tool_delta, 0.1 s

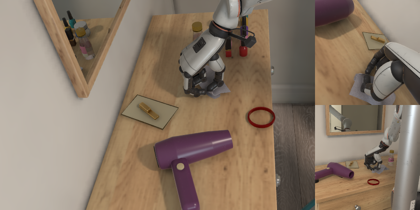R 15 762 798, 8 100 2, -97 9 -24, 0, tips 25 53 155, 27 75 157, 9 62 94, -14 57 85, -30 58 76. Camera 1664, -12 70 71, 98 17 0

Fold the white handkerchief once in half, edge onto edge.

R500500500499499501500t501508496i501492496m500500496r499501496l500501497
